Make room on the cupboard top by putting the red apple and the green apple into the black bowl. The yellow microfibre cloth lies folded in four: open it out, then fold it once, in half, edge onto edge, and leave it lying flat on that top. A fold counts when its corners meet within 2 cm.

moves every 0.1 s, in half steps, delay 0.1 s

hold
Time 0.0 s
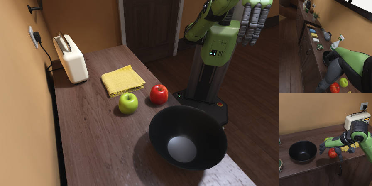C541 R576549369500600500466500406096t515488623i521606624m504606625r487607622e580552444

hold
hold
R500498500
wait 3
R479514499507500499500
R453532499514500499500
R430548499520496500500
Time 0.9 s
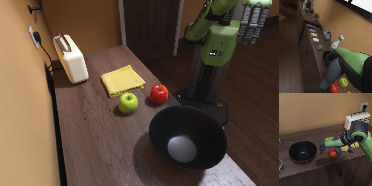C541 R574550370500600503466503406096t515488623i521606624m504606625r487607622e578551444

R419558500520492502500
R421556503519482508500
R431548506517474509500
R444542500515470509500
R452538497513468507500e464548467
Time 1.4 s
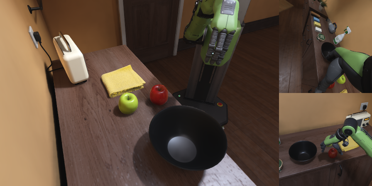C541 R554564371494598520479518404096t515488623i521606624m504606625r487607622e568552444

R463528501508472507500e464572454
R471522502501478507500e466580453
R475516494491484507500e473576463
R476508486482488509500
R480506485475492510500
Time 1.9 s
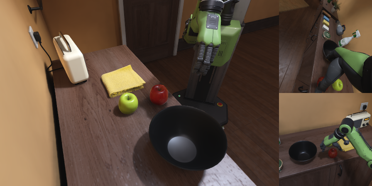C541 R544570369482597517498517401096t515488623i521606624m504606625r487607622e560572433

R483506488471496508500
R485506497468498508500
R487506503468500508500
R489510511468502508500
R489512519465502507500
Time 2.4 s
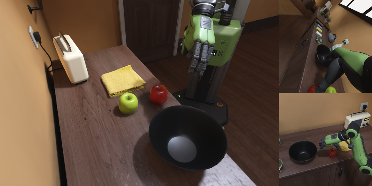C541 R540572367474596489501489401096t515488623i521606624m504606625r487607622e556594428

R490516523465504507500
R490518526465506504500
R487518523467508503500
R481520518466510502500
R471524512471514495500
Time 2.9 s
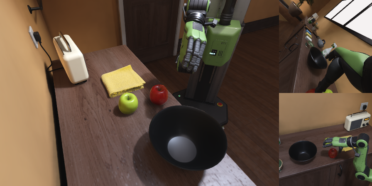C541 R537576372468586461497458409096t515488623i521606624m504606625r487607622e554616428

R461528508477518487500
R454530503491520482500
R452530500506520478500
R454528500516518475500
R459524499521518476500
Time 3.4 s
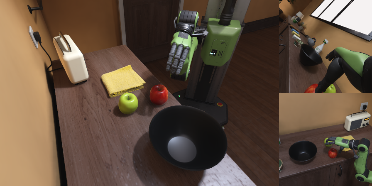C541 R526584373474587457476451416096t515488623i521606624m504606625r487607622e547623432

R459522499523516477500
R464520500521514478500
R476514501516510485500
hold
hold
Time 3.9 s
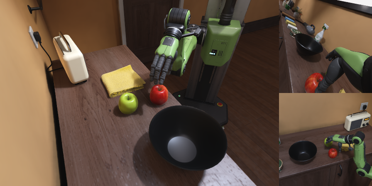C541 R518589373486596476458472413096t515488623i521606624m504606625r487607622e542616433

hold
R496522501502502499500t500502501i500498501m500498500r500498500
R493544501506504498500t500505501i500497501r500497500
R492558499509504495500t500516504i500491503m500495501r500497500
R493560501509504495500t500501500i500499500m500498500
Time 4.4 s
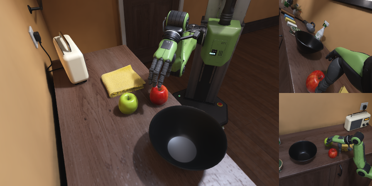C541 R517595374487597478457475413096t515492624i521603625m504605625r488604622e542621434

R496560501509504495500
R498554501508502497500
R500544500506502495500
R500536500505502496500t500499500
R500522500
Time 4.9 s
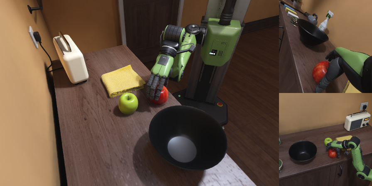C541 R517609374491599485454483413096t515491624i521603625m504603625r488603622e542630436

hold
hold
Rt500505500i500494500m500496500r500496500
Ri500493501m500495500r500495500
Rt500505500i500494500m500495500r500495500
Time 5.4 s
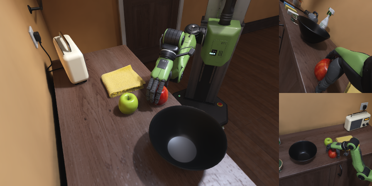C541 R517611374491599486454484413088t515495624i521598625m504600625r488600622e542630436

Rt500505500i500494500m500495500r500495500
Rt500506500m500495500r500495500
Rt500506500i500495500m500495500r500495500
Rt500505500i500494500m500495500r500495500
Rt500505500m500495500r500495500
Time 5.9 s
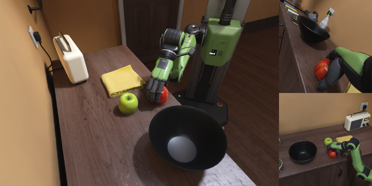C541 R517611374491599486454484413073t515503624i521590625m504592625r488592622e542630436

R500500500t500505500i500501500m500495500r500495500
Rt500501500i500502500m500495500r500495500
Rm500499500r500495500
Rt500507500i500494500m500498500r500496500
Rt500515500i500490500m500497500
Rt500520499i500488500m500495499
hold
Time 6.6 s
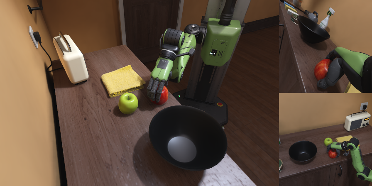C541 R517611374491599486454484413067t515507624i522588625m504589625r488584622e542630436

Ri499488500m500493499r500497500
Rt501518499
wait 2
R500496500
R500486500e500486500
R500470500e500470500
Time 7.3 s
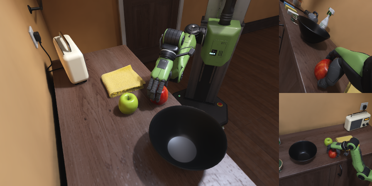C541 R516611374491599486454484413066t515506624i521588625m504588625r488583622e542629436

R501456502e500458500
R501446502e500448497
R500446500e500448497
R500452500e499452498
R500458500e500458500
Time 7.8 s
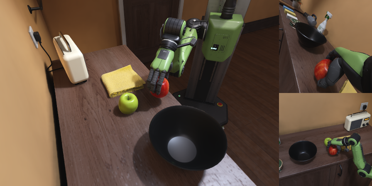C541 R516599374491599486454484413066t515506624i521588625m504588625r488583622e542617436

R501458502e500458500
R501456502e500456500
R500454500e500456500
R502456499e500458500
R500458500e500458500
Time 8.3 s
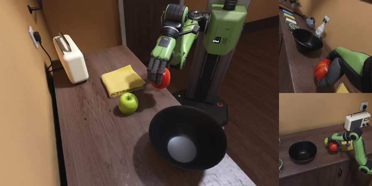C541 R516587374491599486454484413066t515506624i521588625m504588625r488583622e542606436

R501460502e500460500
R501468502e500466503
R500480500t499519499m501494500
hold
R500500500
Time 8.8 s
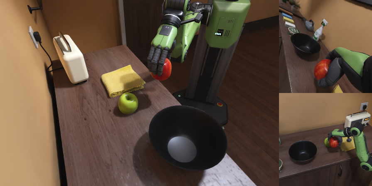C541 R517580374491599486454483413066t515506624i521588625m504588625r488583622e542599436

hold
hold
R509498475497496500500
R518498448494492499500
R525500422493490498500
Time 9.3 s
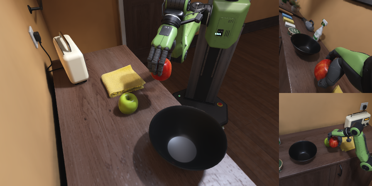C541 R518580370492598485455483412066t514506624i521588625m504588625r488583622e544598435

R529500404493488498500
R531502397493488498500
R531500397493488498500
R529500404494490499500
R526498413494492499500t501519499
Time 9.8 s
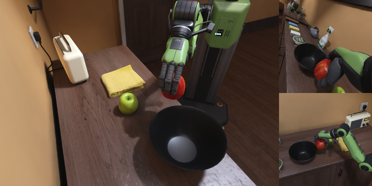C541 R525581345496598480464479409066t514506624i521588625m504588625r488583622e552585429

R523498423493494501500
R522498427490494503500
R521500433485494504500
R519500437481496505500
R518500445477496506500
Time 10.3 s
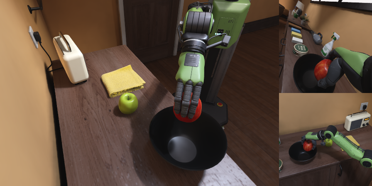C541 R531581325495596472470472409066t515506624i521588625m504588625r488583622e557567427

R514498456477496506500
R507500474485498504500
hold
hold
R500498500
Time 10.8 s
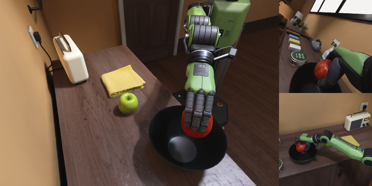C541 R533581317493591460472460413066t515506624i521588625m504588625r488583622e558565427

hold
hold
hold
hold
R500496500
Rt502519499m500494499
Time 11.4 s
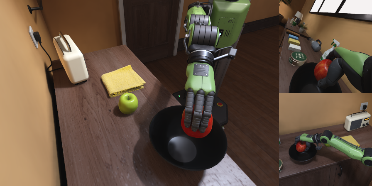C541 R533581317493591460472460413066t515506624i521588625m504588625r488583622e558564427

hold
R500498500
Re500500503
hold
R501512502
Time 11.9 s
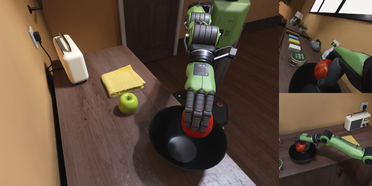C541 R533581317493591460472459413066t516506625i521587625m504587625r488583622e558563427

R500532500504500499500
R500552500506500498500
R500560500506500501500
R500566500506498501500t499519499i499490500r500498500
R499554498
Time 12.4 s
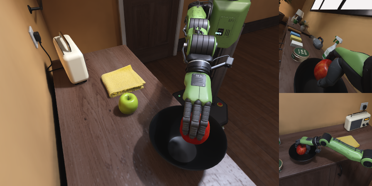C541 R533593317493593464473463411066t516506625i521587625m504587625r488583622e558570426

R500546500503500500500
R501540502503500500500
R501536502
R501534502
R500524500500500500500
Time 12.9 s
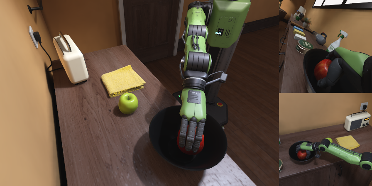C541 R533605317494594465473465410066t515506625i521588625m504587625r487582622e558577426

R500510500
hold
hold
Rt500510500i500495500m500497500r500499500
Rt500501500i500499500m500499500r500499500
Rt500499500i500502500m500502500r500502500
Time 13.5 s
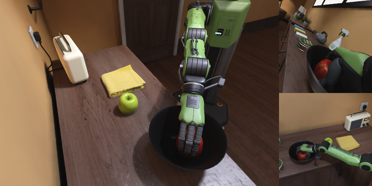C541 R533607317494594466473465410068t515505624i521588625m504588625r487582622e558578426

Rt500498500i500503500m500503500r500503500
Rt500497500i500504500m500504500r500505500
Rt500495500i500505500m500505500r500510500
Rm500504500r500510500
hold
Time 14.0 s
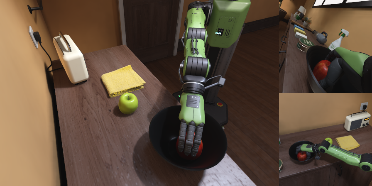C541 R533607317494594465473465410079t515500624i521594625m504594625r487593622e558578426

Rm500501500r500502500
hold
Rm500499500
R500498500
hold
R500496500
R500484500
R500464500
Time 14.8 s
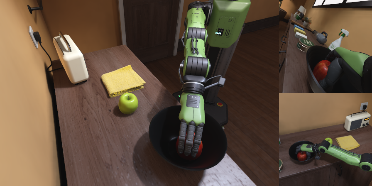C541 R533606317494594466473465410080t515499624i521594625m504594625r487595622e558576426

R501436502498500501500
R501412502496500501500
R497398505494502502500
R485400517498504501500e495434507
R465426533507506499500e484446512
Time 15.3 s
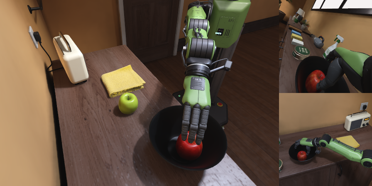C541 R533586317493593463473462411080t515499624i521594625m504594625r487595622e558564427

R442466553519510495500e473464514
R428500564527512492500e464488516
R423516568527514489500e461504515
R423520571525514490500
R424520572521514491500
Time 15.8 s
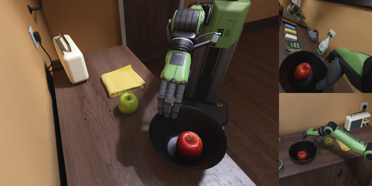C541 R516581333496598481462481410080t515499624i521594625m504594625r487595622e548560431

R423518573518516494500
R422522572513516494500
R422522572512516496500
R424522575510516497500
R432518569509516498500
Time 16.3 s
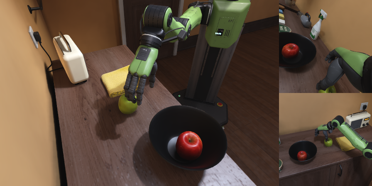C541 R496587352499600495448496414080t515499624i521594625m504594625r487595622e537572435

R444514554507512499500
R463510537504508499500
hold
R497502505
hold
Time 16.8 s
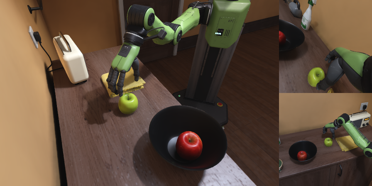C541 R486590362500600500442500419080t515499624i521594625m504594625r487595622e532576438

hold
hold
hold
R500502500500500500500
hold
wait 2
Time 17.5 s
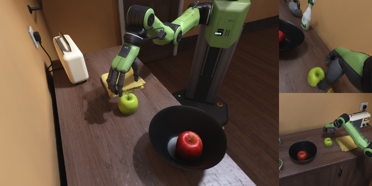C541 R486590362500600500442500419080t515499624i521594625m504594625r487595622e532576438

R500520500500502500500t500492500i500508500m500509500r500509500
R500542500502504499500
R500558500502504499500
R500558500500504500500i500501500
R500558500500504500500
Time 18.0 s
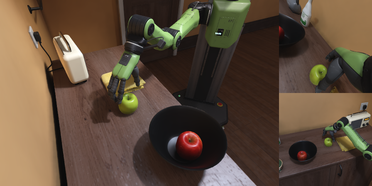C541 R486600363500600500439500421096t515491624i521603625m503603625r487603622e532585439

R500552500500504500500
R500544500
R502534499498502501500
R502518499
hold
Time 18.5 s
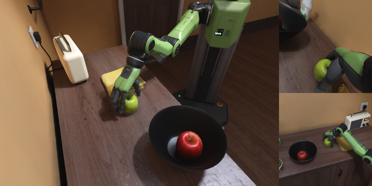C541 R486611362500600500437500422096t515491624i521603625m503603625r487603622e533593440

R501500502
hold
hold
Rt500506500i500498500m501496500r500497500
Rt500507500i500497500r500496500
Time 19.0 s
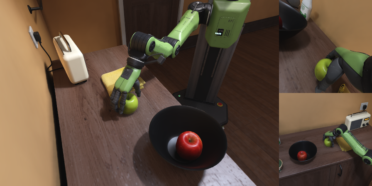C541 R486611363500600500437500422094t516492624i521602626m504602625r487603622e533594440

Ri500495500m500495500r500496500
Rt499506500i500496500m500495500r500496500
Rt499507500i500495500m500495500r500496500
Rt500507500i500496500m500495500r500496500
Rt500506500i500496500m500495500r500496500
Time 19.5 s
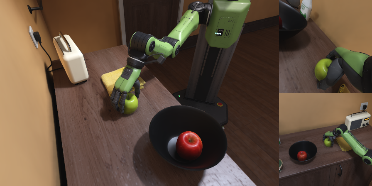C541 R486611363500600500437500422075t515504624i521594626m504594625r487596622e533594440

Rt500506500i500496500m500495500r500496500
Rt500506500i500496500m500495500r500496500
Rt500505500i500496500m500501500r500496500
Rt500500501i500496500r500496500
Rt500504500i500499500m500498500r500494500
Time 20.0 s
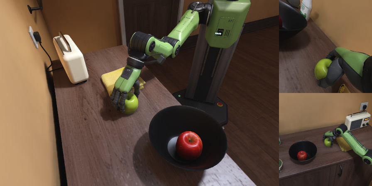C541 R486611363500600500437500422068t515508624i521590625m504592625r487590622e533594440

Rt500511500i500495501m500496500
Rt501518498i500492500m500494499
Rt501518498i500490500
Rm500493500
Ri499490500m500493500
hold
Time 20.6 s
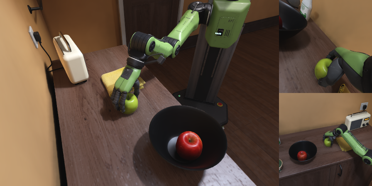C541 R486611363500600500437500422065t515510624i521589625m504591625r487586622e533594440

hold
R502476499498498501500
R502452496497496502500
R505422493495494504500
R511408491494492505500
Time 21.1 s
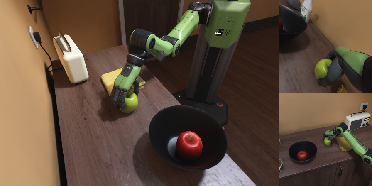C541 R486605362499600498439498421065t516510624i521589625m504591625r487586622e533589439

R519404482491490507500
R529412469488488507500
R543432451487488506500
R553454435487486506500
R560476427487484506500
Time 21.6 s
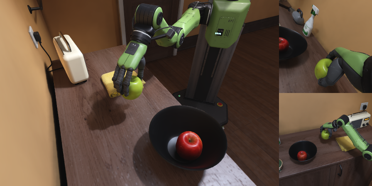C541 R493583353494599488447487416065t516510624i521589625m504591625r487586622e538576435

R563488425488486504500
R563496425487486506500t499517498
R563498425484486505500
R563498425481488508500
R561496429478488507500
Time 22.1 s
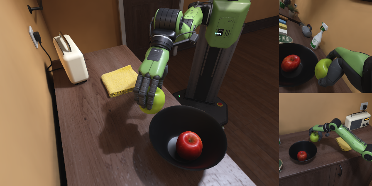C541 R509581333492597475460474412065t515510624i521589625m504591625r487586622e548566430

R551498442481490508500i500490500r500498500
R536498459482494506500
R518498478
R507500492496498501500
R502496499
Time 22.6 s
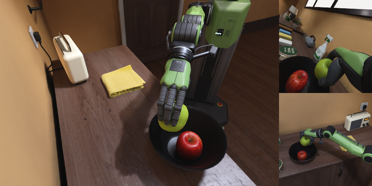C541 R519581321489592462467460414065t515510624i521589625m504591625r487585622e552564429

hold
hold
R500516500502500499500
R500534500504500499500
R500544500504500499500
